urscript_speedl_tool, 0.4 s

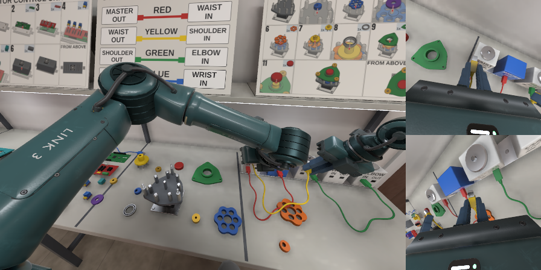R 349 326 314, -30 88 37, 83 43 -36, 14. L 163 309 348, -1 73 68, 100 -3 4, 14. Base. Camera 437, 0 53 85, 100 0 0

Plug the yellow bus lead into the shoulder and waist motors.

speedl(in_tool([-0.014, 0.063, 0.045, -0.51, -0.30, -0.39]), a=5) # right
rq_move(255) # right
speedl(in_tool([-0.066, 0.059, 0.043, -0.12, -0.22, 0.22]), a=5) # left
rq_move(255) # left
set_base([0.000, 0.000, 0.000])
